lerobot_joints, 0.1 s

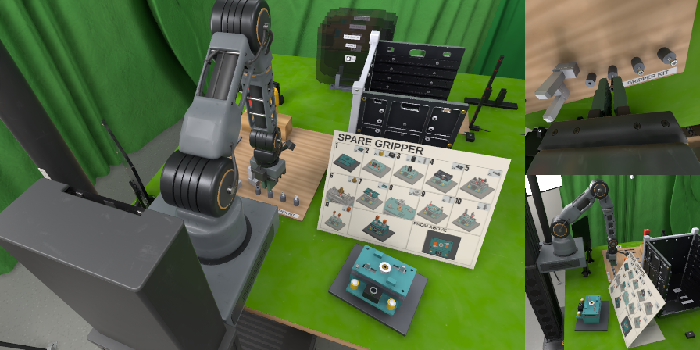R joints 0 45 130 2 5 12, 375 3 71, 1 0 -100, -23 -97 0, 8. Torso joints 592. Base. Camera -291 -300 851, 63 31 -71, 37 -93 -7
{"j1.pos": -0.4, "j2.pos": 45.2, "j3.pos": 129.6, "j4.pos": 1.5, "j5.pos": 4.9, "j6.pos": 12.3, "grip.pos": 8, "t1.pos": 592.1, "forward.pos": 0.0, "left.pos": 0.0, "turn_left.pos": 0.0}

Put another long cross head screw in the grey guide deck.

{"j1.pos": 1.4, "j2.pos": 38.4, "j3.pos": 132.6, "j4.pos": 1.0, "j5.pos": 8.7, "j6.pos": 11.1, "grip.pos": 0, "t1.pos": 592.2, "forward.pos": 0.0, "left.pos": 0.0, "turn_left.pos": 0.0}
